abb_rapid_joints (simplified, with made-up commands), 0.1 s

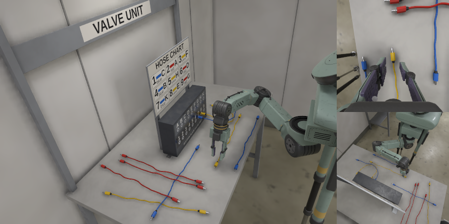R joints 53 96 -67 127 111 -93 -7, 577 115 62, 2 19 -98, 100 -9 0, 34. Torso joints 589. Base. Camera 267 990 934, 46 -70 -54, -87 -48 -11
MoveAbsJ [52.7,96.4,-66.6,126.7,110.9,-93.4,-6.7], v10, fine, tool0;
g_MoveTo 34.4;
Set_torso [589.4];
Set_base [0.0,0.0,0.0];

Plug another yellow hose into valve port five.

MoveAbsJ [52.7,95.5,-67.5,127.3,109.7,-92.6,-6.8], v80, fine, tool0;
